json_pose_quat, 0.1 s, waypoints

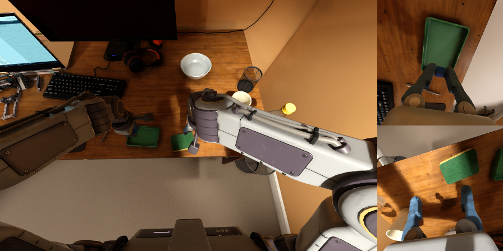R 366 -39 875, 0 0 -100, 0 100 0, 72. L 385 202 832, 0 0 -100, -99 13 0, 15. Base. Camera 216 -2 1312, 36 -1 -93, -2 -100 0
{"right": {"position": [0.366, -0.039, 0.875], "rotation": [0.000, 0.000, 1.000, 0.000], "gripper": 0.072}, "left": {"position": [0.385, 0.202, 0.832], "rotation": [0.001, -0.658, 0.753, -0.001], "gripper": 0.015}, "base": [0.000, 0.000, 0.000]}

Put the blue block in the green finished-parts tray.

{"right": {"position": [0.366, -0.038, 0.875]}, "left": {"position": [0.385, 0.203, 0.833], "rotation": [0.001, -0.655, 0.756, -0.001], "gripper": 0.011}, "base": [-0.001, -0.014, 0.001]}
